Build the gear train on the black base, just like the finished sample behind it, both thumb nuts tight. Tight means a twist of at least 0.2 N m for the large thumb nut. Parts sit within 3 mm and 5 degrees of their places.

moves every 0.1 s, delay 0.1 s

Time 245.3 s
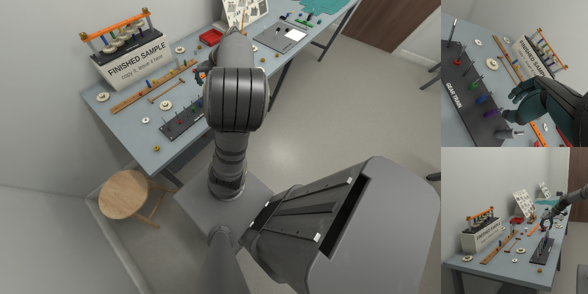C564 R483606375498600505411496546023t513521604i520558605m505557606e504541288

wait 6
R499500501
hold
hold
B500497500
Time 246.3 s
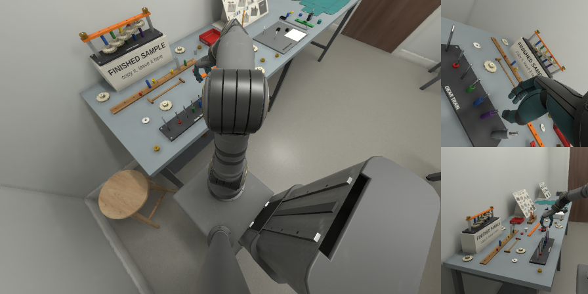C564 R483604375498600505411496546023t513521604i520558605m505557606e504541288

B500488500
B500475499
B500461499
B500450499
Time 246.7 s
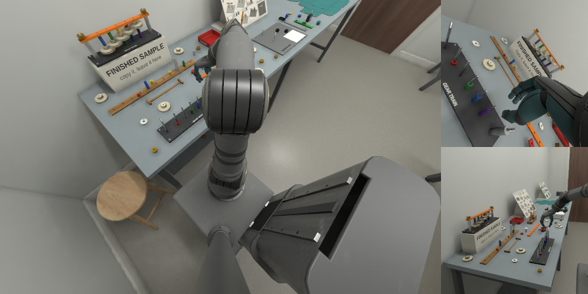C563 R488604381499600505412496548023t513521604i520558605m505557606e510542294

B500442500
B500437499
B500434499
B500435499
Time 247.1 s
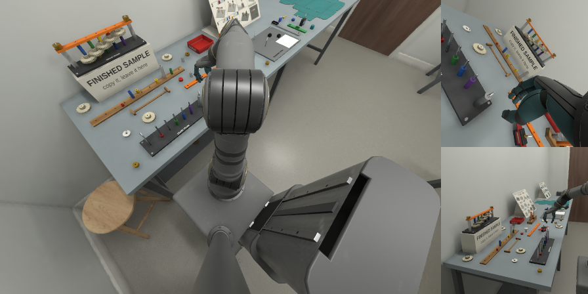C563 R490605384498600505412496546023t513521604i520558605m505557606e514542299

B500439499
R499500500 B500445499
B500455500
B500467500
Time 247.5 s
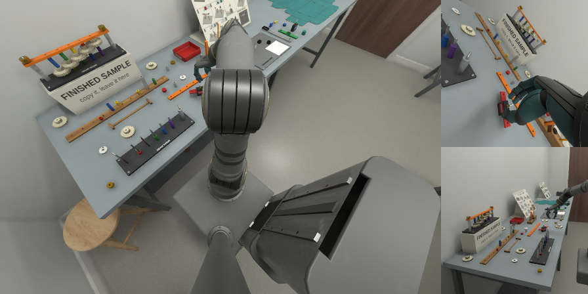C564 R488605380498600505411496546023t513521604i520558605m505557606e511543294

B500480500
hold
hold
hold
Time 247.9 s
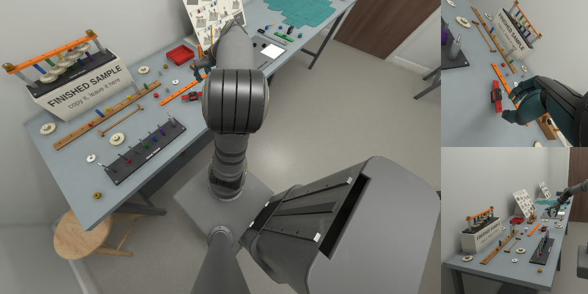C564 R484603374498600505412496547023t513521604i520558605m505557606e505541286

hold
hold
R491489501500501500500
R480481502499502500500
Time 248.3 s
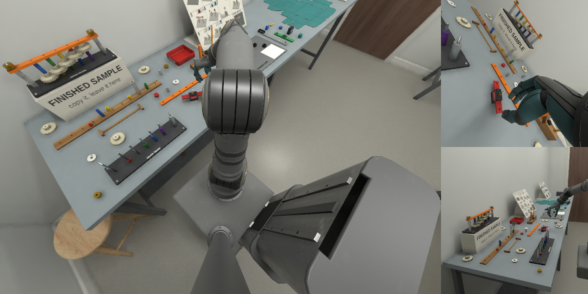C564 R485603374498600505412496547023t513521604i520558605m505557606e506541286

R460484503499504500500
R443496504499505500500
R430506504499506500500
R425512505499506500500
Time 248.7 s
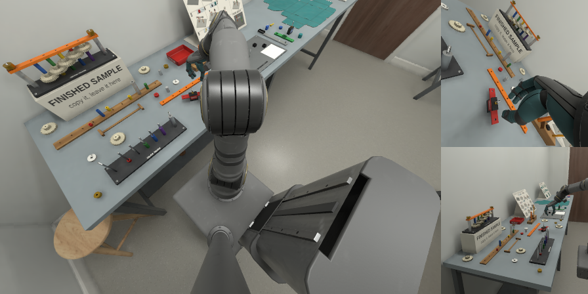C564 R473599375499600504414497550023t513521604i520558605m505557606e504541287

R423514505499506500500
R422514505500506500500
R421515505500506501500
R421514504500506501500
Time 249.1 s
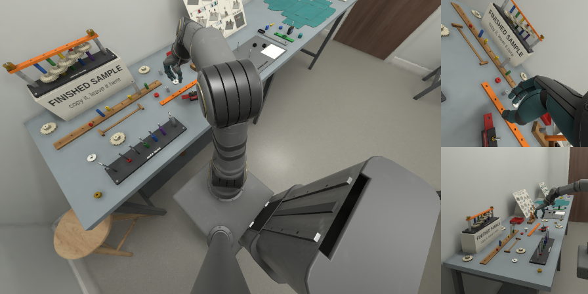C564 R453603376500600502417499555024t513521604i520558605m505557606e504541292

R420515504500506501500
R421515504500506501500
R421515505500506501500
R421515505500506500500
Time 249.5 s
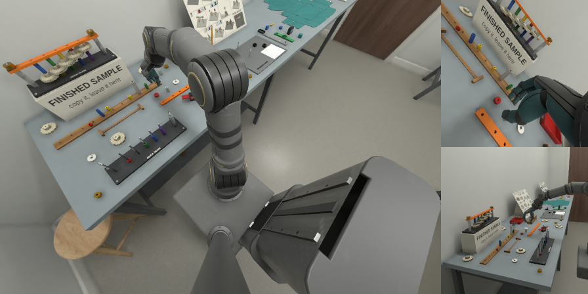C564 R426608378500600501421499561024t513521604i520558605m505557606e496546306

R421516505499506500500
R423518504499506500500
R434526504500506500500
R448534503500505500500
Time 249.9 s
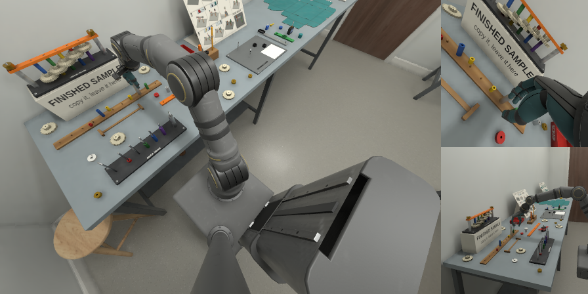C564 R403613379500600499425501566024t513521604i520558605m505557606e481556315

R468533502
R483526502
R494515501
hold
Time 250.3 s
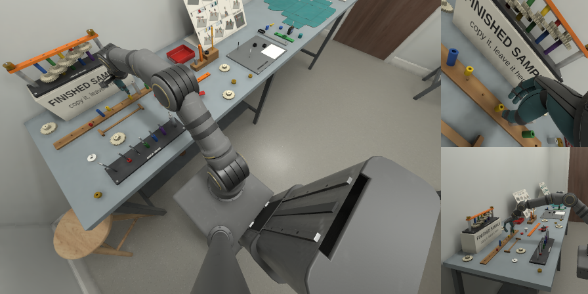C564 R392622380500600499427501568024t513521604i520558605m505557606e474562317

hold
R501501501
hold
hold
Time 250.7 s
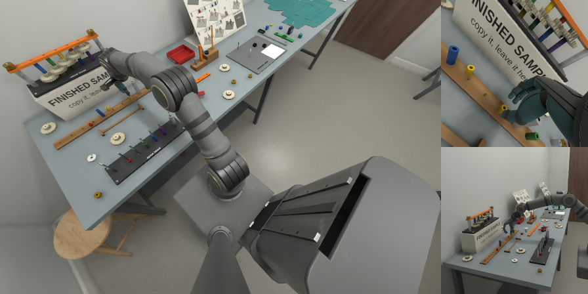C564 R392623380500600500427500568024t513521604i520558605m505557606e474562317

hold
hold
hold
R501499500
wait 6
R501511500500501500500
R501520500
R501521500
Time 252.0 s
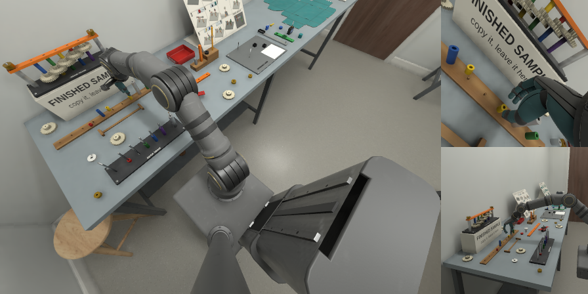C564 R392624380500600500427500569024t513521604i520558605m505557606e474562317

hold
hold
hold
R500500500
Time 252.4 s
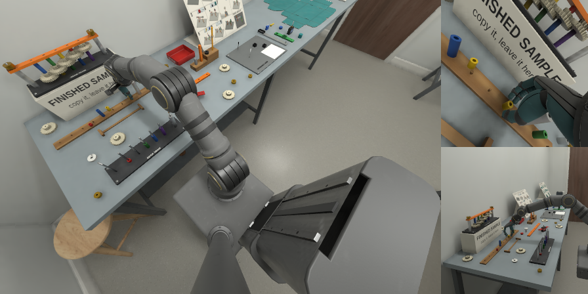C564 R392629380500600500428500569024t513521604i520558605m505557606e473563317

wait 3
Rt500505500i500496500m500494499
hold
Rt500505500i500496500m500495500
Rt500504500i500496500m500496500
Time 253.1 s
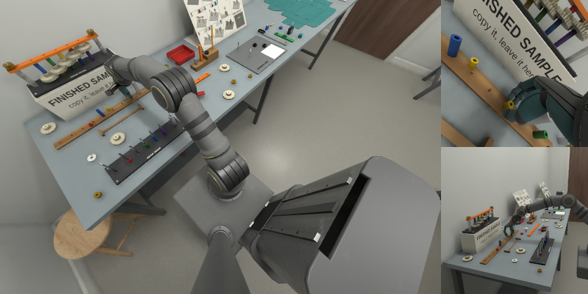C564 R392629380500600500428500569016t513525604i520555605m505552605e473563317

Rt500504500i500496500m500496500
Rt500504500i500496500m500495500
Rt500504500i500496500m500499500
Rt500499500i500496500m500501500
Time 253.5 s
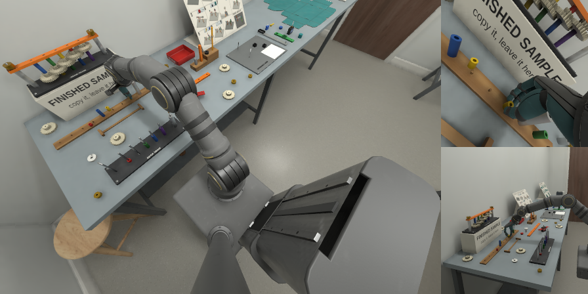C564 R392629380500600500428500569008t513529605i520550605m505549606e473563317

hold
Rt500505499i499499500m500496499
Rt500510497i499498498m500494498
Rt500508498i499498499
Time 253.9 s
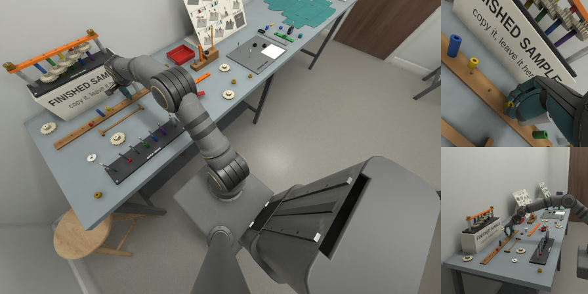C564 R392629380500600500428500569008t513528605i521549606m505550605e473563317

R500497500t500508497i499497498
R500491500t500507498
R502481494i499496499
R506468484500502501500
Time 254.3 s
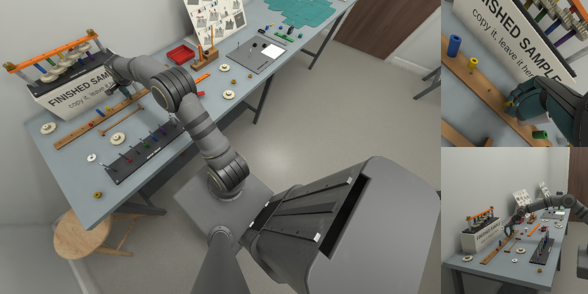C564 R392628380500600500428500569006t513530604i520549605m506549605e473562317

R512463469500503501500
R518466454500504500500
R523474443500504500500
R526479437500504499500t501508498m499495498
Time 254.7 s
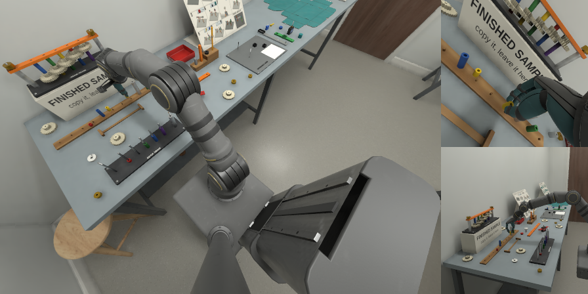C564 R395618371499600500430499571006t513530604i520549605m506548605e479552307

R527481434500504500500t501510497
R527482433500504499500t501511496i499496498m499494497
R527482433499504500500
R526483433499504499500
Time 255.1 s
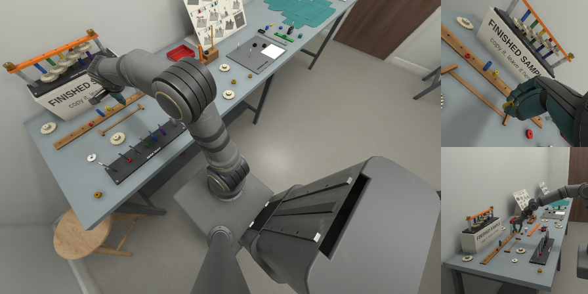C564 R403612351499600501433499574005t513531604i520549605m505548605e490544293

R526483433499504499500t500509497
R526483433499504499500
R527482433500505499500
R527482433500505499500
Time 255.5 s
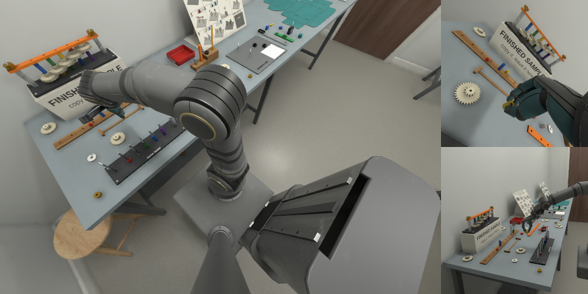C564 R411606330499600500436499577005t513531604i520549605m505548605e502540281

R525488437500504499500
R522500445499504499500
R516509459
R510514475
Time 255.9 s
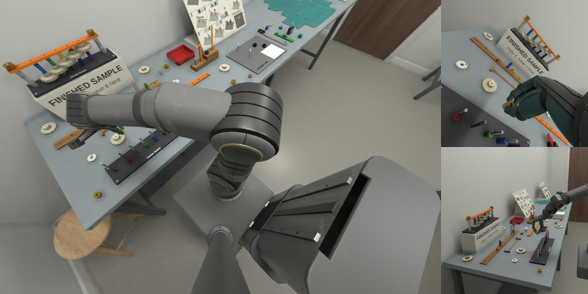C564 R418603311499600501440499580005t513531604i520549605m505548605e512541274

R505512489t499508498i499496499m500495498
R502508497500501500500t499506498i499497499m500496498
hold
hold
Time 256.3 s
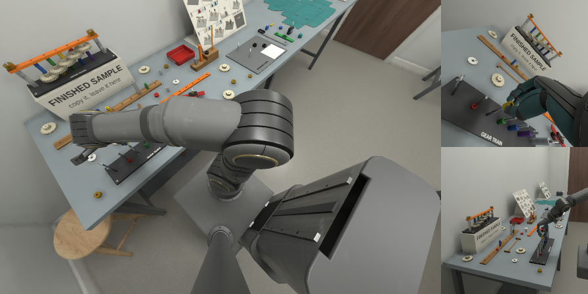C564 R420607306500600500441500580006t513530604i520549605m505548605e513541274

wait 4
R499500501
hold
hold
hold
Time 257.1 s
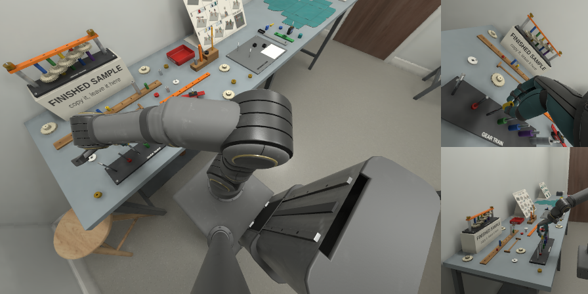C564 R420607306500600500441499581006t513530604i520549605m505548605e513541274

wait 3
R500501502500500499500
R500502502500500497500
R499504502500500496500t499507498i500498500
R499505502
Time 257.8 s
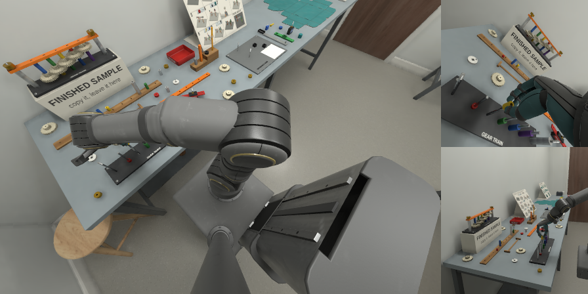C564 R420608307502600501441501581006t512530604i520549605m505548605e512541274

R499506501
R500506501
R500506501
R500506501
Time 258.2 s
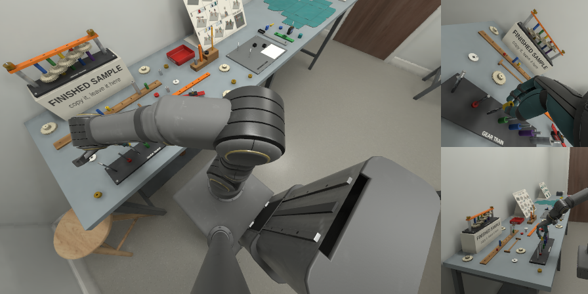C564 R420610307503600501441501581006t512530604i520549605m505548605e510541275

R500505501t500508498m500495498
hold
Ri499497499
hold
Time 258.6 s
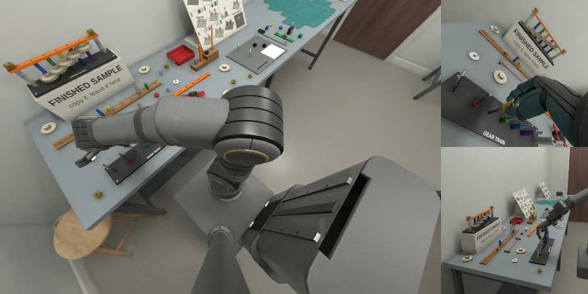C564 R420611307503600501441501581006t512530604i520549605m505548605e510541275

Rt500508497
hold
hold
R500517501
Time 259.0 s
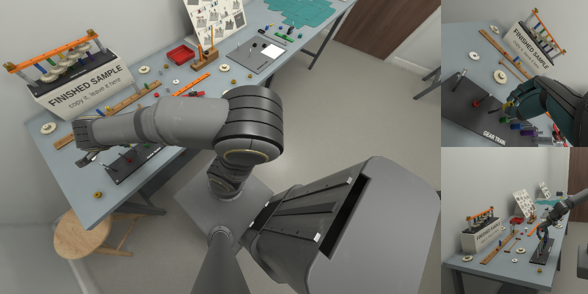C564 R420611307503600501441501581006t512530604i520549605m505548605e510541275

R500534501
R500547501
R500549501
R500538501
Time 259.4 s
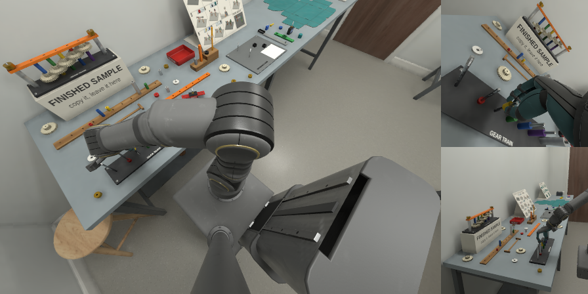C564 R419622307503600501441501581006t512530604i520549605m505548605e505540277

R500524501
R500512501
hold
hold
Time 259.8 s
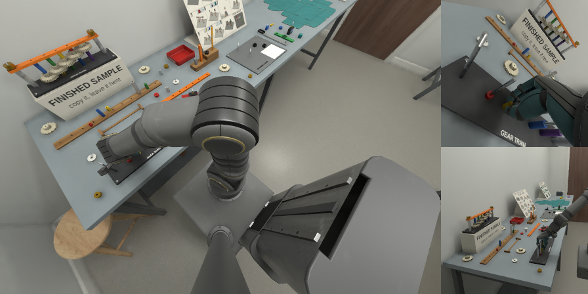C564 R420628307503600501441501581006t512530604i520549605m505548605e502540279

hold
hold
R500499501t500505499i500499500m500497499
Rt500499500i500499500m500499500
R500498501i500501500m500501500
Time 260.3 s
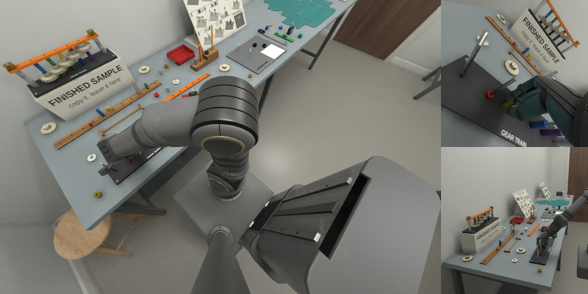C564 R420628307503600501441501581007t512529604i520549605m505548605e502540279

R500496501t500498500i500502500m500502500
R500486501t500498500i500503500m500503500
R500472501t500497500i500503500m500503500
R500455501t500492500i500508500m500509500
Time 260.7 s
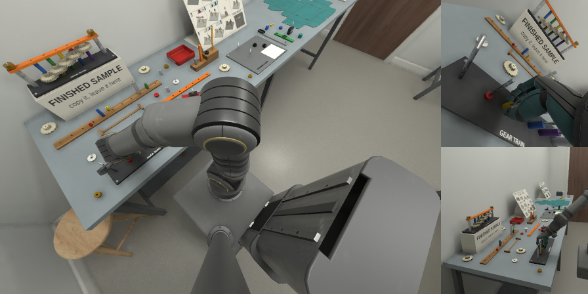C564 R420625307503600501441501581012t512526605i520551605m505551605e504540278

R500443503i500508500m500509500
R497442515499498500500
R493449530499497500500t501497500
R489466549499496500500t501499500
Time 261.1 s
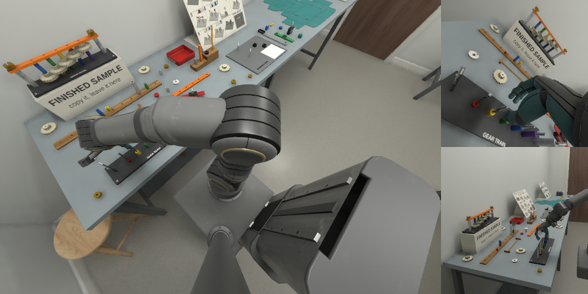C564 R419609310503600500440502580027t512520605i520559605m505559605e510541276

R486481563500496501500
R484492571500496501500
R483497575501496501500
R483499576501496501500
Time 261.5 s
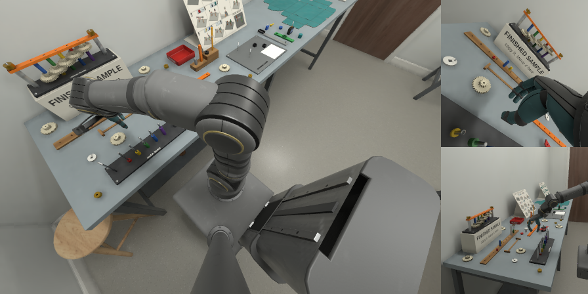C564 R414604329503600499436502577028t513519605i520559605m505560605e503540281

R483500576501496501500
R483500576500496501500
R483500576500496501500
R483500576500496502500
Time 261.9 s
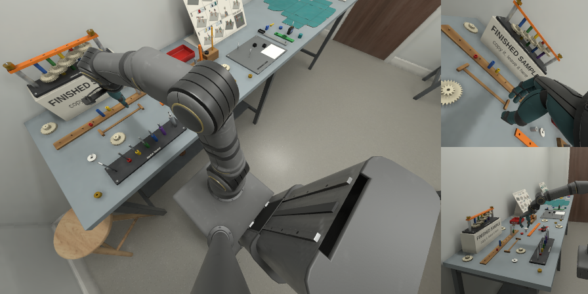C564 R409603352502600499433502574028t513519605i520559605m505560605e492543292

R483500576501496502500
R483500576501496502500
R483502574500496501500
R485510566500496501500
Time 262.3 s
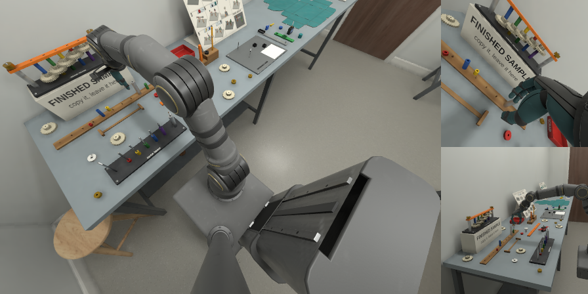C564 R404603375501600500430501571028t513519605i520559605m505560605e482551307

R488519554500496501500
R492522536
R496519520
R498512508
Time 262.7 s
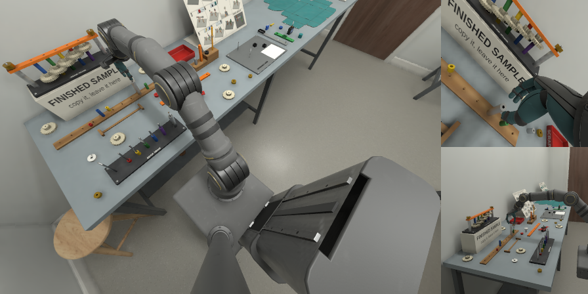C564 R401609389501600499427501569028t513519605i520559605m505560605e476561317

hold
hold
R500500500
hold
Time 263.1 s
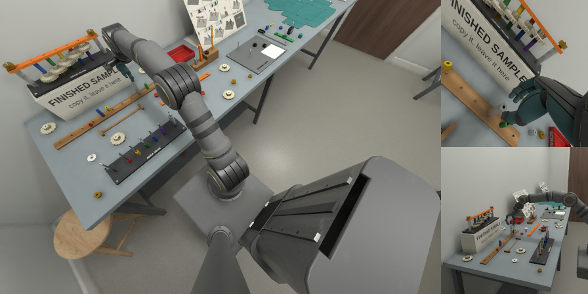C564 R400610389501600500427501569028t513519605i520559605m505560605e476561318

hold
hold
hold
hold
R500499499
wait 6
R501515500
R501530500500500501500
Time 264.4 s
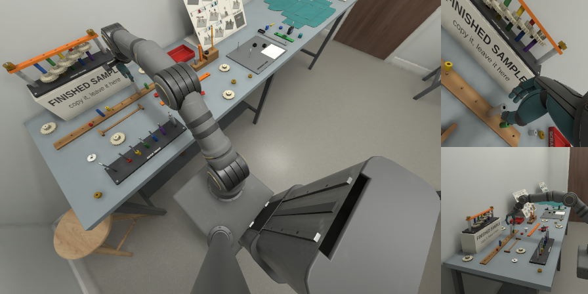C564 R400610389500600500427501569028t513519605i520559605m505560605e476561317

R501542500
R500543500
R500532500
hold
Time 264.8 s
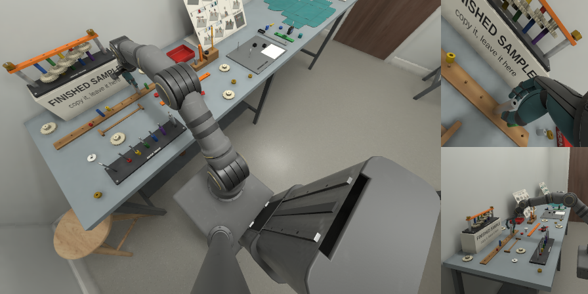C564 R400620389500600500427500569028t513519605i520559605m505560605e476562318

hold
hold
hold
hold
